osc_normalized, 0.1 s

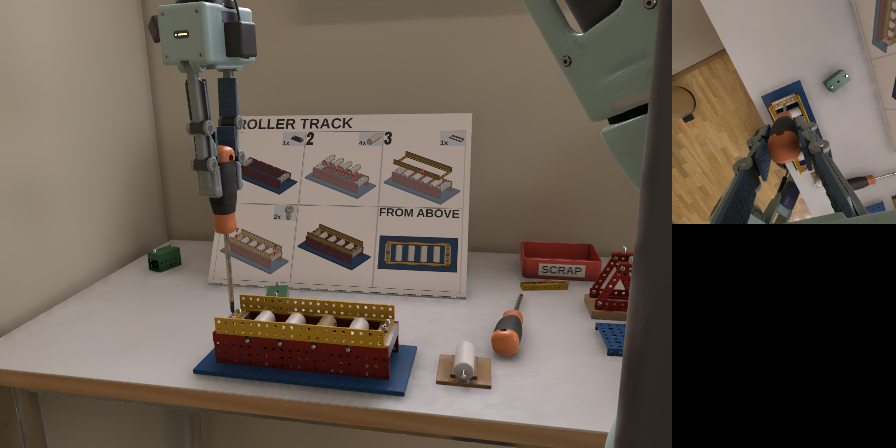R 477 268 230, -1 0 -100, 82 -57 -1, 31. Base. Camera -208 274 347, 95 -19 -26, -21 -98 -3

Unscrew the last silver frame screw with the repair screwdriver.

[0.004, 0.004, 0.001, 0.000, -0.003, -0.346, 0.69, 0.000, 0.000, 0.000]
